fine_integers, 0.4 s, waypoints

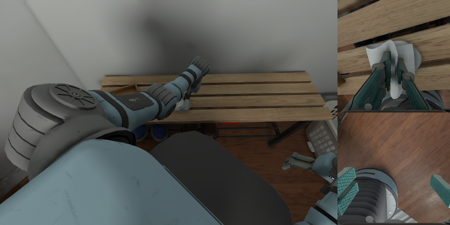R 455 -211 599, 0 0 -100, 0 -100 0, 120. L 477 336 511, -6 22 -97, 48 -85 -22, 9. Camera 83 47 1187, 36 35 -86, 69 -72 -1
45472,-21135,59902,31396,-2,-46,11993,47681,33635,51055,-28125,-7359,-11,865

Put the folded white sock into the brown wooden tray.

45421,-21136,59938,31407,3,-19,11999,48923,32341,51955,-26753,-7543,-815,434
